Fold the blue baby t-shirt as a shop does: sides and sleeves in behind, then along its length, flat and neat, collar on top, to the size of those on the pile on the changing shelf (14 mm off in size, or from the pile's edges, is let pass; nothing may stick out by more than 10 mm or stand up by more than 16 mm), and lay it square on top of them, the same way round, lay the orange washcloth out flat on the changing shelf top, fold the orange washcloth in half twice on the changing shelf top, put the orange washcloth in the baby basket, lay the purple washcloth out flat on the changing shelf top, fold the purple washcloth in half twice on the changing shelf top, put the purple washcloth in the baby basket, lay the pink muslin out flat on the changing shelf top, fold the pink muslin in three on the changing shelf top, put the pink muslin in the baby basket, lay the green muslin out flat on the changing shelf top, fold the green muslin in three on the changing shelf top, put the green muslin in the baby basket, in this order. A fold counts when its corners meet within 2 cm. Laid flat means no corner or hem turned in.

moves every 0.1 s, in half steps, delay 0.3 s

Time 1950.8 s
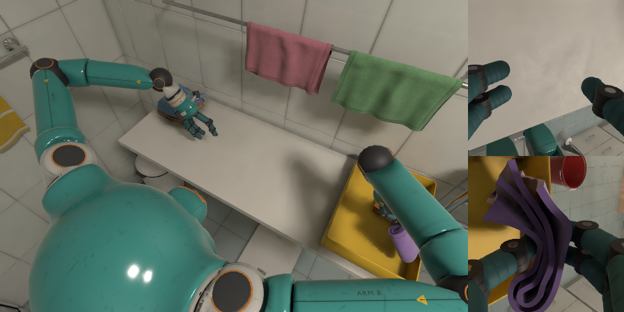C552 R611664320557577471565436459007t500489644i512512646m488513645e580604264 L474673408553582480570444456060t500539645i512462647m488463647e370611409

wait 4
R500516497
R502530496
R503534495
R505528496
R508522494
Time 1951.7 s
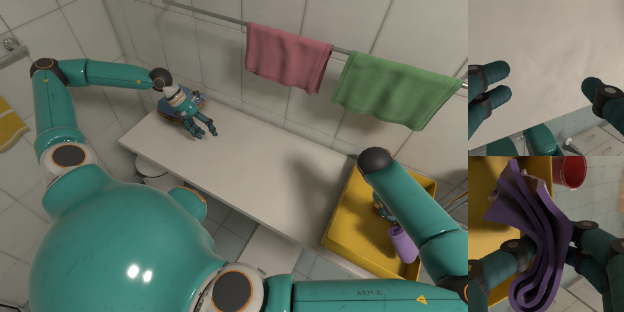C552 R611667319557577471565436459007t500489644i512512646m488513645e580605264 L474673408553582480570444456060t500539645i512462647m488463647e370611409

R511520491
R514518492
R514514492
R512514493
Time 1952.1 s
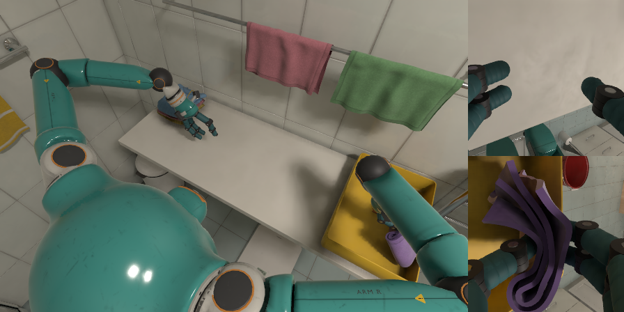C552 R612672318558577471565436459007t500489644i512512646m488513645e581606264 L474673408553582480570444456060t500539645i512462647m488463647e370611409

R508516494
R502518499
R497518502
R494520505
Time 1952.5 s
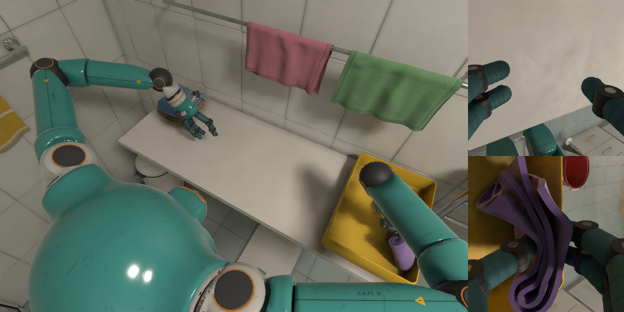C552 R615676316558577471565436459007t500489644i512512646m488513645e581608263 L474673408553582480570444456060t500539645i512462647m488463647e370611409

R489522506
R486524508
R485524510
R482524509
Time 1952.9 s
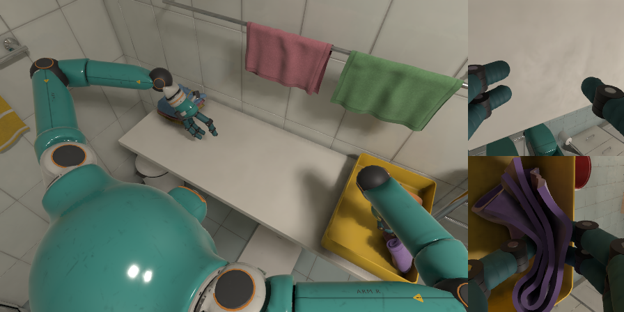C552 R614679317558577471565436459007t500489644i512512646m488513645e581609264 L474673408553582480570444456060t500539645i512462647m488463647e370611409

R479526512e502506522
R477524513
R478522515
R482516512
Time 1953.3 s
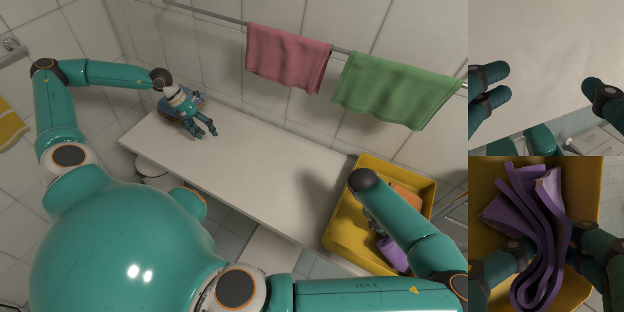C552 R610685319558577471565436459007t500489644i512512646m488513645e582612267 L474673408553582480570444456060t500539645i512462647m488463647e370611409

R485514510
R488510507
R491506505
R494504502
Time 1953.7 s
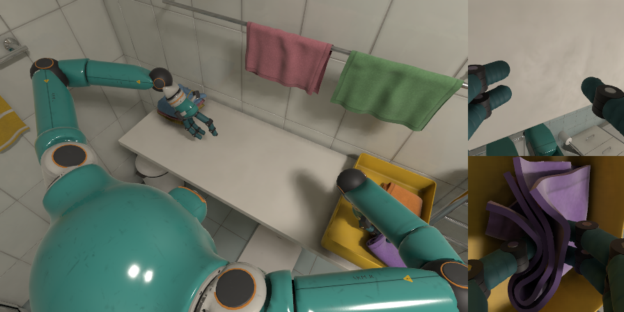C552 R606689322558576472565436459007t500489644i512512646m488513645e582614272 L474673408553582480570444456060t500539645i512462647m488463647e370611409

hold
hold
hold
R508494497t500510496i500491497m500492497
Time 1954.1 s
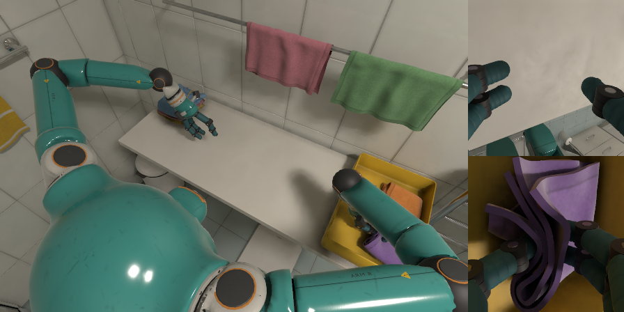C552 R605690323558576471565436459007t500489644i512512646m488513645e582615273 L474673408553582480570444456060t500539645i512462647m488463647e370611409

R512488493t500509497i500492498m500493498
R514488492t500505498i500496499m500496499
R511490494t500498500i500501500m500501500
R508494497t500487501i500512500m500511500
R505496496t500493501i500505500m500505500
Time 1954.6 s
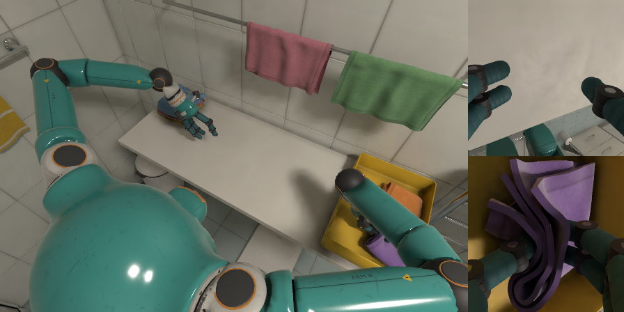C552 R606689322558577472565436459008t500488644i512513646m488513646e582614272 L474673408553582480570444456060t500539645i512462647m488463647e370611409

Rt500487500i500512500m500511500
R502500499t500488500i500512500m500511500
Ri500510500
Rt500496500
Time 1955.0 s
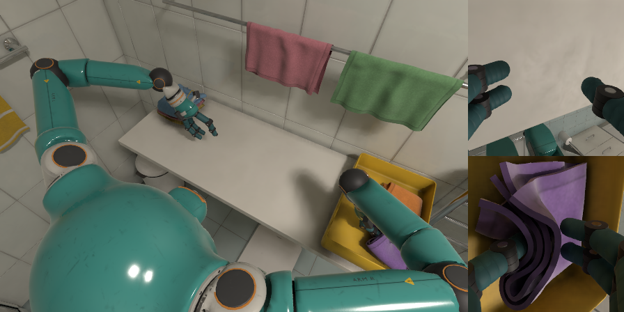C552 R608687321558577471565436459024t500479645i512520646m488520646e582613270 L474673408553582480570444456060t500539645i512462647m488463647e370611409

Rt500499500
Rt500499500i500501500m500502500
R497506502i500501500
R492510503t500498500i500502500m500502500
R488514507
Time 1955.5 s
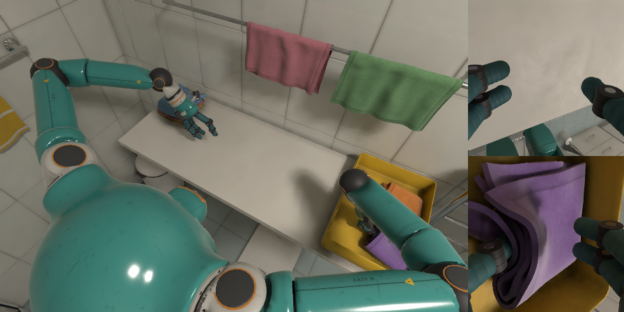C552 R608688321558577472565436459046t500468645i512531647m488531646e582613270 L474673408553582480570444456060t500539645i512462647m488463647e370611409

R485514510
R485510510
R482504509
R480504511
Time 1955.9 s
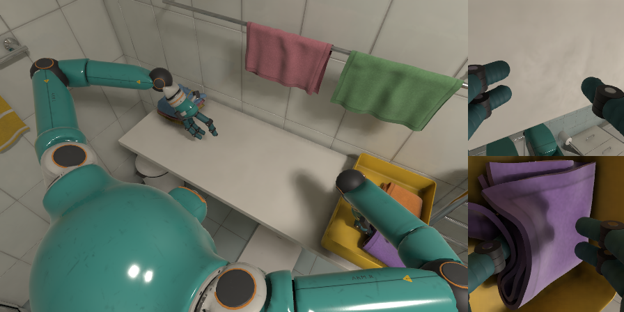C552 R605690322558576471565436459049t500466645i512533646m488532646e582615273 L474673408553582480570444456060t500539645i512462647m488463647e370611409

R480504513
R482502512t500497500
R483498511501500502500t500496501i500501500
R489482509505500509500t500495501
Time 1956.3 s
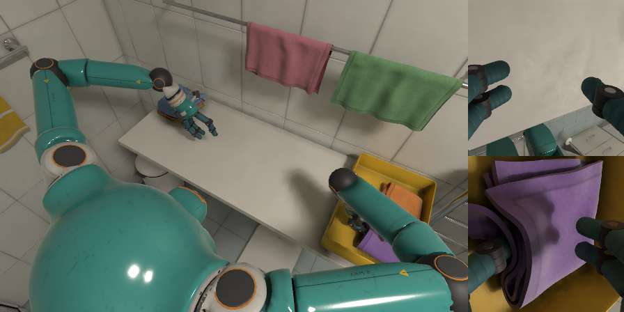C552 R602691324558576472565436459048t500468645i512533646m488533646e582615275 L474673408553582480570444456060t500539645i512462647m488463647e370611409

R492464506510500515500t500495501m500501500
R495448507512500518500
R498446507512500521500t500499500i500501500m500502501
R503456510513500523500t500501499
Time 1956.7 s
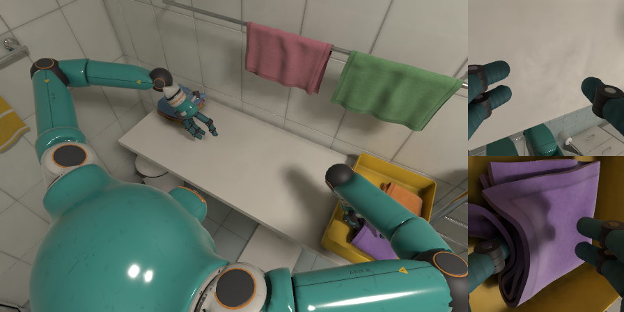C552 R599687327553581475568441457052t500464646i512533646m488533646e582614274 L474673409553582480570444456060t500539645i512462647m488463647e370611409

R510470515515502522500t500500499i500502500m500502500
R516478523516502523500
R521482529516500523500t500499500i500502500m500501500
R526486536516500523500
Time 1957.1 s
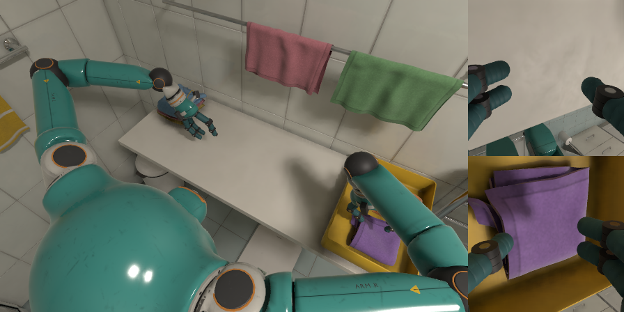C552 R598679329541589482576455452053t500464645i512534646m488535647e581609268 L474673408553582480570444456060t500539645i512462647m488463647e370611409

R530490540516500523500t500499500i500502500m500502500e500498513
R534498542515500522500
R539504546513500520500t500498500i500502500m500502500
R547512549512498518500
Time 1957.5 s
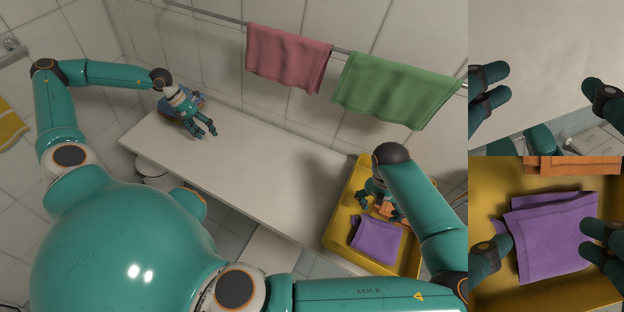C552 R604676337523597494582478447056t500463645i512536646m488536647e581608267 L474673408553582480570444456060t500539645i512462647m488463647e370611409

R551516551511498517500
R533512532506500511500
R512504511502500503500
hold
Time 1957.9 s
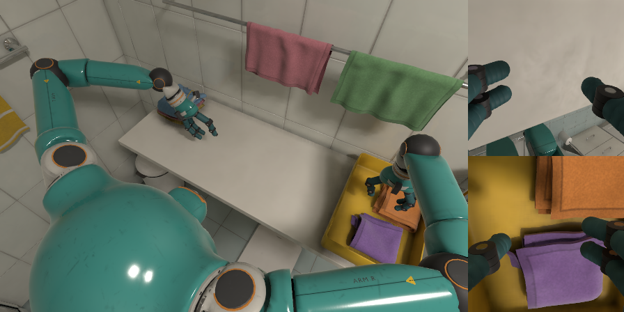C552 R613677347508600503584495447059t500461645i512537646m488537647e582613277 L474673408553582480570444456060t500539645i512462647m488463647e370611409

R499498498502500499500
R497500500
R480496503499500498500
R460492504
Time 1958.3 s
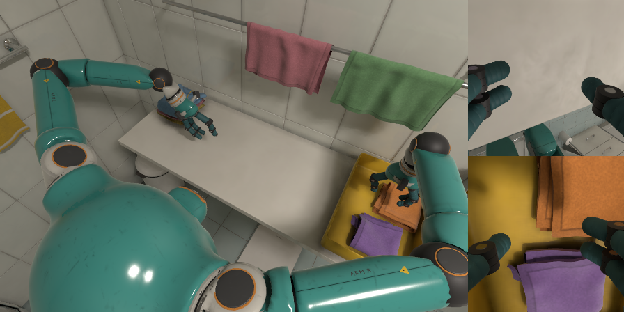C552 R614678349506600504585497447059t500461645i512538646m488538647e582613278 L474673408553582480570444456060t500539645i512462647m488463647e370611409

R448488506499500498500
R448490506498500497500
R448490506
R453492505499500498500
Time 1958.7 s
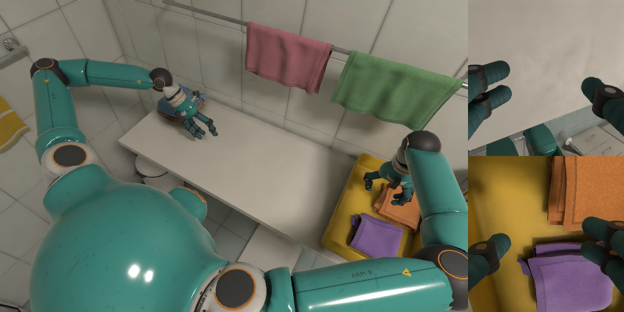C552 R607676350508600504584495447059t500461645i512538646m488538647e582612277 L474673408553582480570444456060t500539645i512462647m488463647e370611409

R468494505
hold
hold
hold
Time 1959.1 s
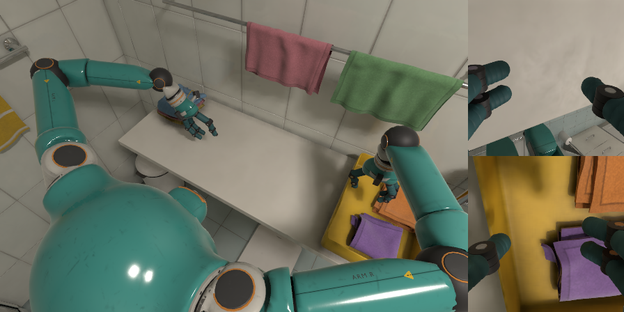C552 R598675351510599503584493447059t500461645i512538646m488538647e581611276 L474673408553582480570444456060t500539645i512462647m488463647e370611409

R496508501488502494500
R491516502477504487500
R490520503473506486500
R491518502473506486500
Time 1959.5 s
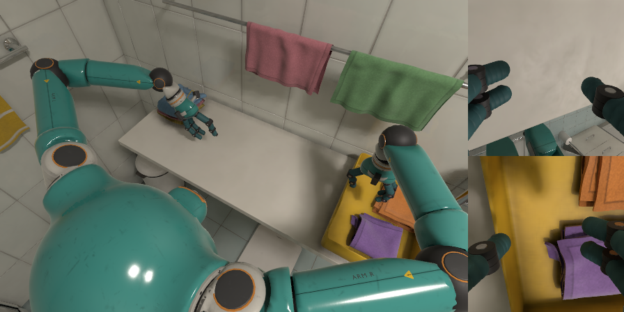C552 R598675351510599502584492447059t500461645i512538646m488538647e581610276 L474673408553582480570444456060t500539645i512462647m488463647e370611409

R491518502472504487500
R491520502472504487500e483504559
R490522503473504486500
R490520503473504486500t500498501
